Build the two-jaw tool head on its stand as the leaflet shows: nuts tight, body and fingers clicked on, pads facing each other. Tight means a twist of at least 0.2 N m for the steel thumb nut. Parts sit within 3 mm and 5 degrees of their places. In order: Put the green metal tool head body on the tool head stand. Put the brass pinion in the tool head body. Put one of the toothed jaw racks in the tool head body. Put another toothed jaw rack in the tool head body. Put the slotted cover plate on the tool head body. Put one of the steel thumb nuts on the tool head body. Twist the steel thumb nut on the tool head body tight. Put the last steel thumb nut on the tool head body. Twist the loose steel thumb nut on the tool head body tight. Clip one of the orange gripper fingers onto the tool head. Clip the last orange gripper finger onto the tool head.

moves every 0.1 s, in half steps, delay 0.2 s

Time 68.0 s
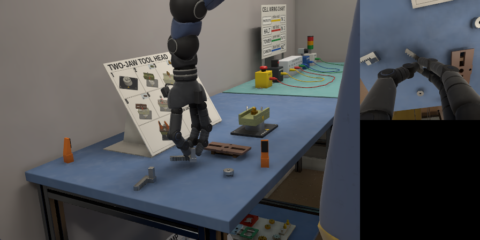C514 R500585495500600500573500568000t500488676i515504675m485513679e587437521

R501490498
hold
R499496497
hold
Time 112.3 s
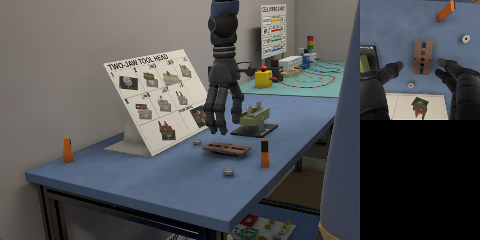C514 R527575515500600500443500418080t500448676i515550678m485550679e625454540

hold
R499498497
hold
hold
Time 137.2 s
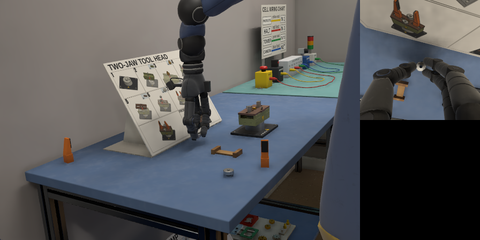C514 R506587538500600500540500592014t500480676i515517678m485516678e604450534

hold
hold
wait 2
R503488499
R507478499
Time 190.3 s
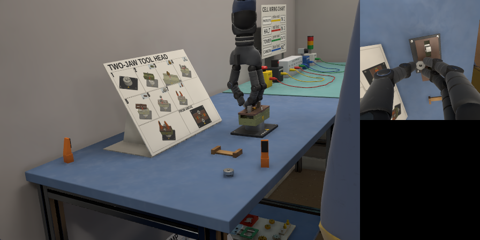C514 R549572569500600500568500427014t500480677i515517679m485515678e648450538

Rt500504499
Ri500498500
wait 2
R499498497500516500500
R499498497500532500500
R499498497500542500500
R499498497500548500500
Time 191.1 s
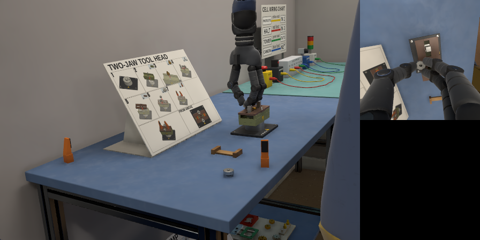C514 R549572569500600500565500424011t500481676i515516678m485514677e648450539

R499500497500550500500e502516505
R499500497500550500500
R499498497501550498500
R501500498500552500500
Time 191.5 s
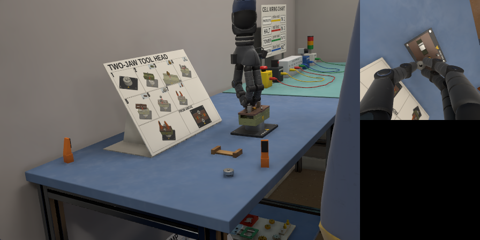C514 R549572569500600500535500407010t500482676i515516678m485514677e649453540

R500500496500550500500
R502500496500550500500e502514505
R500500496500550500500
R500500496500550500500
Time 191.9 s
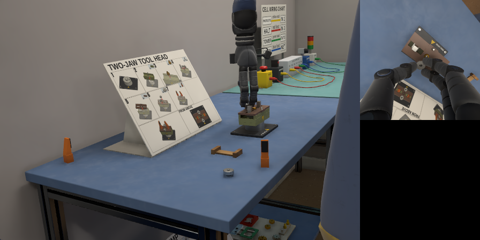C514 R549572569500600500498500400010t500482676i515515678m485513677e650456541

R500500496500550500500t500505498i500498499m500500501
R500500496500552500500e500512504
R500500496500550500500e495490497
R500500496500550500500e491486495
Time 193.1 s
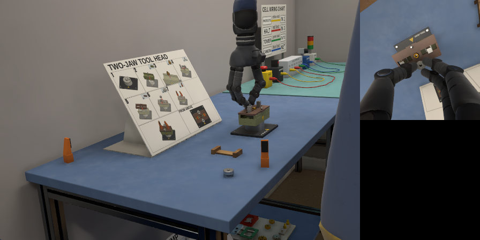C514 R550572569500600501410500456009t500483676i515514677m485513677e651458541

R500502496500550500500
R499502493500550500500
R499502493499550502500
R498502495499550502500e502514505
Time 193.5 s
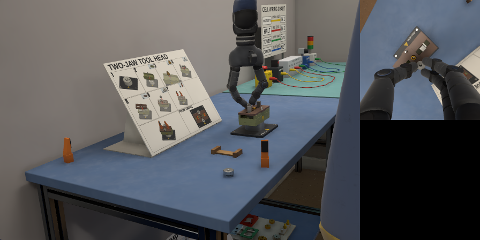C514 R550572569500600501400500496008t500483676i515514677m485513677e651456541

R498502495498550499500e492490498
R498502495498550499500e488486496
R496502494500550500500
R498502495500550500500
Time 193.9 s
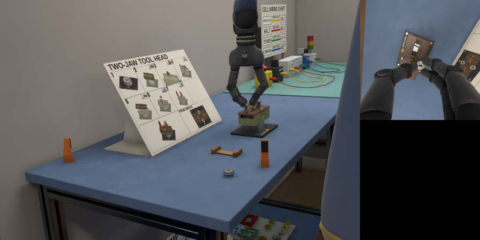C514 R550572569500600500406500534008t500483676i515514677m485513677e651457541

R498504495500550500500e504518506
R498504495500550500500
R498502495500550500500
R498504495499550502500e502516505
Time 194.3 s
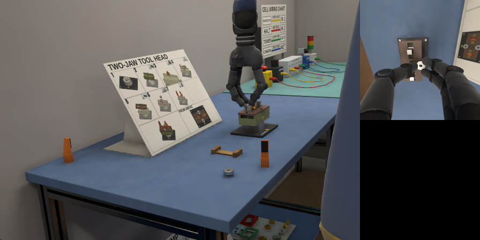C514 R550572569501600500425500566008t500483676i515514677m485513677e651457541

R497504496499544502500
R497502496500536500500
R497502496500522500500
hold
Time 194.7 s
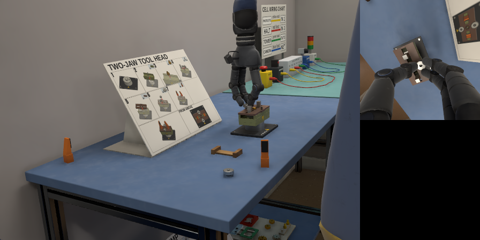C514 R550572568500600500453500588008t500484676i515514677m485514677e651459542

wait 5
Rt500502500m500499500
R499498497t500499500i500501500m500502500
R499496497t500496501i500504501m500505501e496494498
R499494497500498500500t500496501i500505501m500505501e496486495
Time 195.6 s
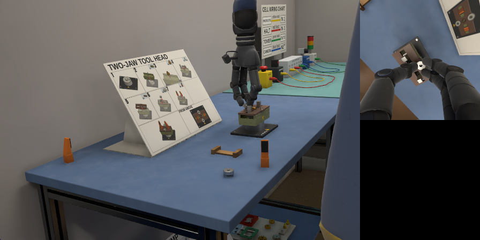C514 R550572568500600500462500592008t500484676i515514677m485514677e651460542

R497492496500484500500t500496501i500506501m500506501e496488495
R500492496500466500500i500503500m500503500e499492497
R501494498502438501500i500501500e497488496
R501494498502414501500
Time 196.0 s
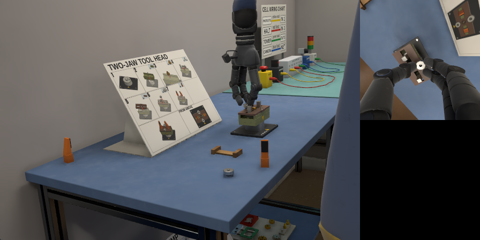C514 R550572568500600500457500590016t500480677i515518678m485518678e651457541

R501496498500406500500e491486495
R501498498500404500500
R500498500500402500500e490480493
R501496498501402498500
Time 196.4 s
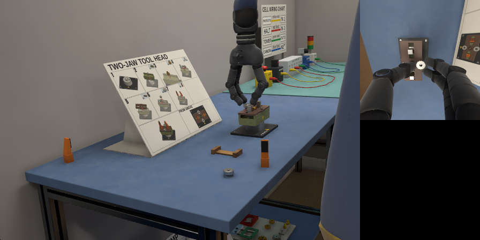C514 R550571568500600500415500553019t500479677i515520678m485520678e650453540

R499496497501402498500e486478493
R498496499500402500500
R498496499500402500500e487480491
R500498500500402500500
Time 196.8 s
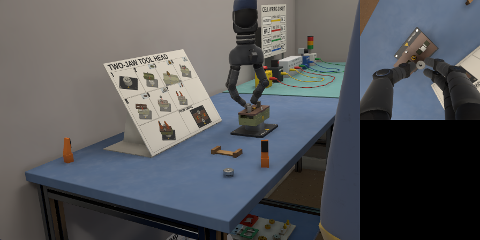C514 R550571569501600500402501482019t500479677i515520678m485520678e648448538

R498496499500402500500e485476490
R496496498500402500500
R497496496500404500500e481474488
R499498497500402500500
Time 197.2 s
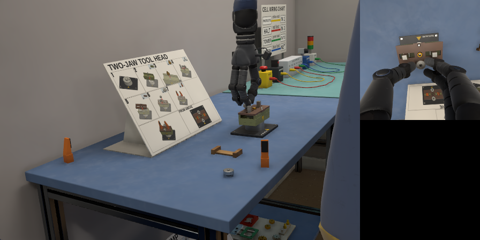C514 R550571569500600500433500426019t500479677i515520678m485520678e646443535

R496496498502402501500
R496496498502402501500e480476487
R499498497500398500500
R497496496500398500500
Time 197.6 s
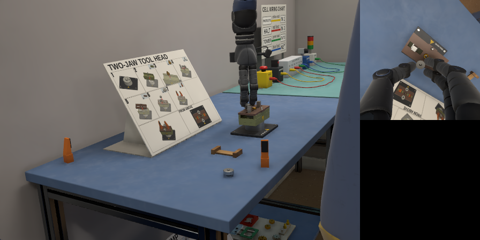C514 R549571569500600500508500400019t500479677i515520678m485520678e642437532

R498496495500396500500e474472485
R498496495500400500500
R497496496500402500500
R500498496500404500500e492500498
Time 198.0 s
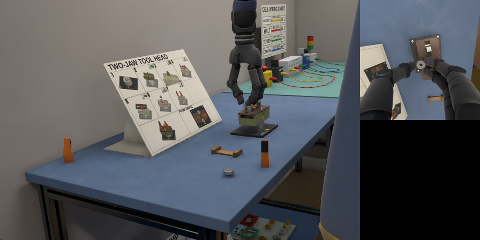C514 R549571569500600500575500434019t500479677i515520678m485520678e637430528

R500496496500406500500e503508504
R500496496500406500500e504508505
R500496496500408500500e500504504
R501498494500408500500e500504504
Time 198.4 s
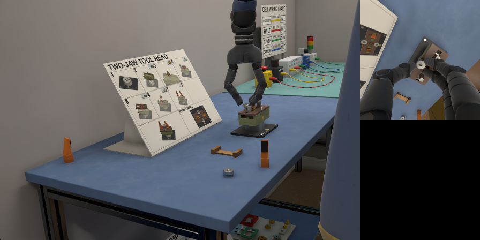C514 R549571569500600500600500501019t500479677i515520678m485520678e635427527

R500498496500406500500e500506504
R500496496500406500500e501508503
R499496497500414500500e502510505
R499500497500436500500e507518513
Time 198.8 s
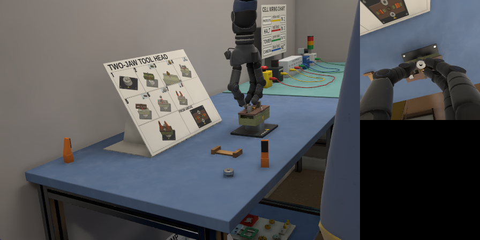C514 R549571568500600500576500565019t500479677i515520678m485520678e635427527

R499502497500460500500e511526517
R499504497500480500500e511528517
R502504496
R500502496e503516511
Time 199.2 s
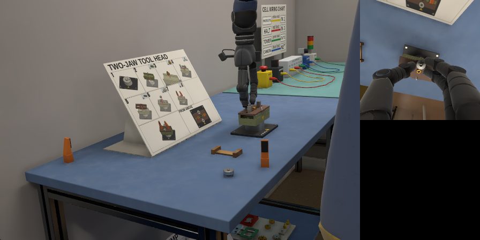C514 R549572568500600500535500594019t500479677i515520678m485520678e637429528

hold
hold
hold
hold
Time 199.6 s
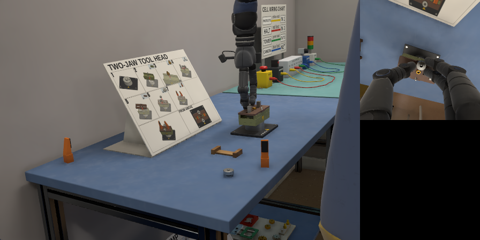C514 R549573568500600500533500595019t500479677i515520678m485520678e639432530

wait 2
Rt500506500i500496500m500495500
hold
Ri500495500
Rt500502499i500499500m500499500
Rt500505497i500497498m500497498
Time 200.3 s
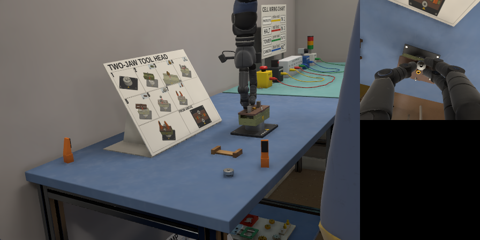C514 R549573568500600500533500594014t500481677i515518678m485518678e639432530

Rt500508496i500495497m500495497
Rm500494498
Rt500508497
Rt500505499i500498500m500497500
Rt500504499m500497499
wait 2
R498498499500516500500e511526514
R498498499500534500500e524550528
R498500499500552500500e536574539
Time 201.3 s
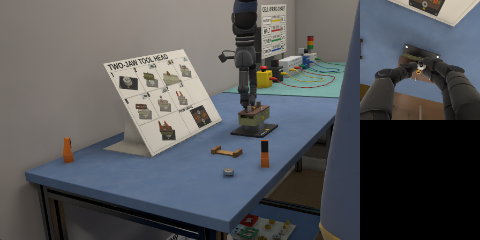C514 R549573568500600500533500595012t500483677i515516677m485517678e639431530

R498500499500566500500e537586541
R500500500500574500500
R499500497501576498500
R499500497501576498500
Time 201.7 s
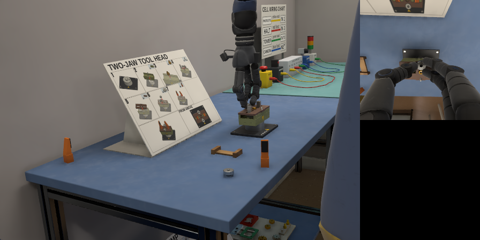C514 R549572568500600500564501577010t500484676i515515677m485516677e646444536

R498500499500576500500
R501500498500574500500
R501502498500574500500e503522508
R499502497500576500500e495510504
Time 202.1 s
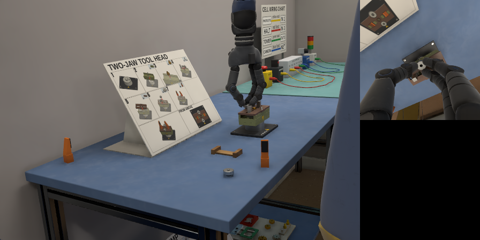C514 R549572568500600500593500537009t500484676i515515677m485516677e648451539

R499500497501576498500
R501502498501574498500
R501502498500576500500
R501502498500576500500e505522507
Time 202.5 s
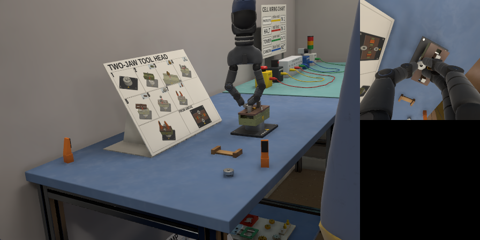C514 R548572569500600500598500483009t500484676i515515677m485515677e649453540

R501502498500576500500
R502502496500574500500
R502502496500576500500e504518506
R502502496500576500500e495492497
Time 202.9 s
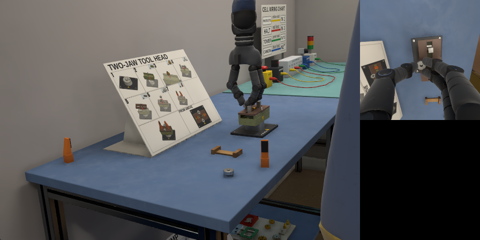C514 R549572569500600500569500428009t500484676i515515677m485515677e650457541

R500502496500574500500
R500500496500574500500e498510504
R502502496500576500500t500504499i500499500
R500502496500576500500e499504502
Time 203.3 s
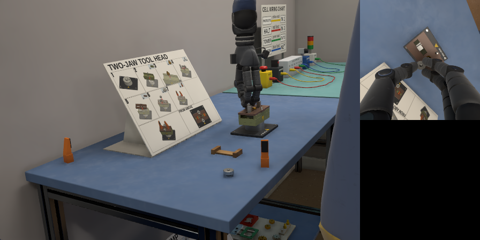C514 R549572570500600501521501402009t500484676i515515677m485515677e650457541

R500502496500576500500e495492497
R501502494500574500500
R501502494500576500500e502516505
R500502496497576501500
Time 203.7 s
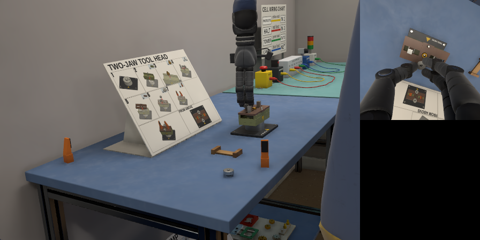C514 R549572570500600501466501406008t500484676i515515677m485515677e650456541

R498502495499574502500e500510504
R499502493500576500500
R499502493500576500500e496508503
R498504495500574500500m500499500e493490496
